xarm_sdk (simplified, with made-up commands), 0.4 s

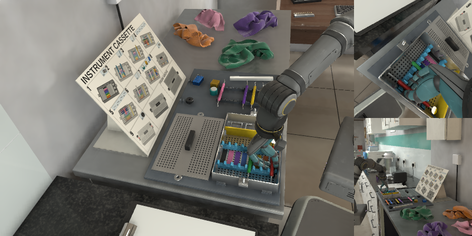R 300 291 30, -53 -13 -84, 83 15 -54, 10, tips 12 27 104, 18 49 105, 3 49 105. Base. Camera 189 779 642, 48 -57 -67, -82 -56 -11
arm.set_servo_cartesian([299.6, 291.3, 30.5, -147.3, 1.6, 101.3])
arm.set_gripper_position(105)
arm.move_thumb(12.3, 26.6, 104.2)
arm.move_index(18.2, 48.9, 105.2)
arm.move_middle(3.2, 49.5, 104.5)
base.move(0.0, 0.0, 0.0)

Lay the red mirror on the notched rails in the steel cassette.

arm.set_servo_cartesian([303.8, 292.7, 36.5, -147.3, 1.6, 101.3])
arm.set_gripper_position(152)
arm.move_thumb(11.8, 24.1, 104.2)
arm.move_index(18.1, 48.9, 105.3)
arm.move_middle(3.3, 52.4, 104.8)
base.move(0.1, 0.0, 0.0)
